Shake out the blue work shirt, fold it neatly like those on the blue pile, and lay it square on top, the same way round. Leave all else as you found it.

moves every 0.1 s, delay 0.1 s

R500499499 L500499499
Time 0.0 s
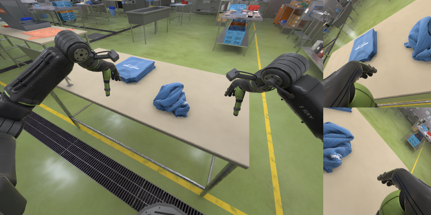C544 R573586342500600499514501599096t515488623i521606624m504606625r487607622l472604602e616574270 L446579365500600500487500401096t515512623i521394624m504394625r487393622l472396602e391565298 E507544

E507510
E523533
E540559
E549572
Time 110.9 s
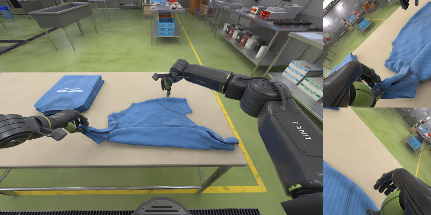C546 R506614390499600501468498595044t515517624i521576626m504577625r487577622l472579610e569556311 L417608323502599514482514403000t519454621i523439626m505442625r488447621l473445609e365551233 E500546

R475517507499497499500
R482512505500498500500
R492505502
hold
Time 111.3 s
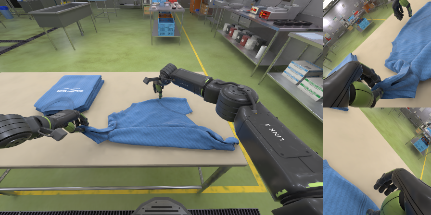C546 R496621393500600500463500593044t515517624i521576626m504577625r487577622l472579610e553561312 L417608323502599514482514403000t519454621i523439626m505442625r488447621l473445609e365551233 E500546

hold
hold
hold
hold
R500502499
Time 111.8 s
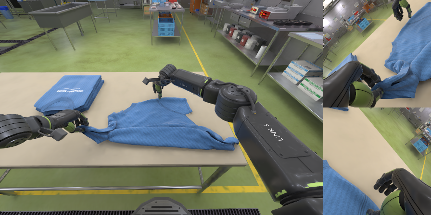C546 R496621393500600500464500593044t515517624i521576626m504577625r487577622l472579610e553562312 L417608323502599514482514403000t519454621i523439626m505442625r488447621l473445609e365551233 E500546

R500506499
R501511499
R501513499
R500515499
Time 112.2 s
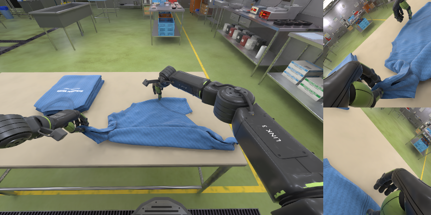C546 R495624393500600500464500593044t515517624i521576626m504577625r487577622l472579610e552563312 L417608323502599514482514403000t519454621i523439626m505442625r488447621l473445609e365551233 E500546

R500515499
R501512499
R501508499
R501504499
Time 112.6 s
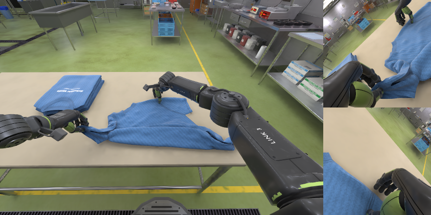C546 R495630393500600500464500593044t515517624i521576626m504577625r487577622l472579610e550567311 L417608323502599514482514403000t519454621i523439626m505442625r488447621l473445609e365551233 E500546

L501499499
hold
hold
Rt501502500i500498500m500499500r500493500l500494500
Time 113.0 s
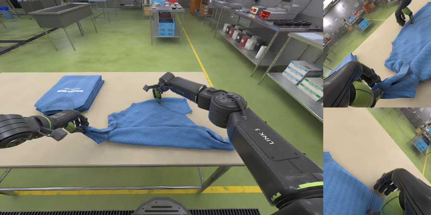C546 R495631394500600500464500593044t515517624i521576626m504577625r487577622l472579610e549567311 L417608323502599514482514403000t519454621i523439626m505442625r488447621l473445609e365551234 E500546

Rt501508499i500495499m500498499
Rt501502500i500498500m500499500
Rt501508499i500497499m500498499r500498500l500497500
Rt500501500i500500501m499500500r500499500
Rt501508499i500496499m500498499r500499500
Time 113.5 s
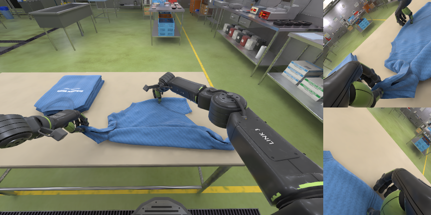C546 R495631394500600500464500593037t515521624i521572625m504575625r487570622l472572610e549567311 L417608323502599514482514403000t519454621i523439626m505442625r488447621l473445609e365551234 E500546

Rt500501500i500500501m500500501
Rt501507499i500497499m500498500r500499500
Rt501508499i500496499m500497500r500499500l500499500
Ri500496499l500498500
Rt501509499i500495500m500497500r500498500
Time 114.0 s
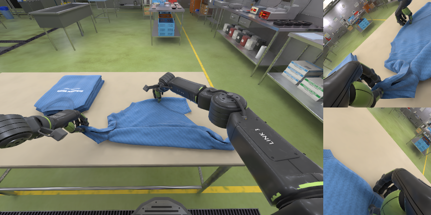C546 R495631394500600500464500593027t515528623i521568624m504572625r487569622l472571610e549567311 L417608323502599514482514403000t519454621i523439626m505442625r488447621l473445609e365551234 E500546

Rm500497500r500498500l501497499
Rt500507499i500495500m500497500r500497500
Rm500497499r500496500l500496500
Rt500500501i500498500m500498500
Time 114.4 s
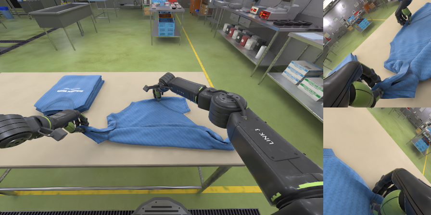C546 R495631394500600500464500593015t516536622i521564625m504569625r487566622l473568609e549567311 L417608323502599514482514403000t519454621i523439626m505442625r488447621l473445609e365551234 E500546

Rt500497501m500498500r500497500l500497500
Rt500495502i500501500r500498500l500498500
Rr500498500l500498500
Rt499495502r500499500l500500501
Rt499493502i500502501m500499501r500504500l500504500
Rt500497501i500500501m500500501r500499500l500499500
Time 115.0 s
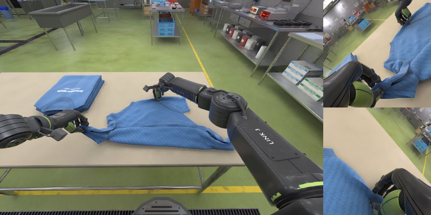C546 R495631394500600500464500593015t516535622i521564625m504566625r487562622l472564610e549567311 L417608323502599514482514403000t519454621i523439626m505442625r488447621l473445609e365551233 E500546

Rt500502500i500497500m500499500
Rt501508498i500493498m500497499
Rt501511497i500492498m500496499r500498500l500498500
Rt501514495i499492497m500495498
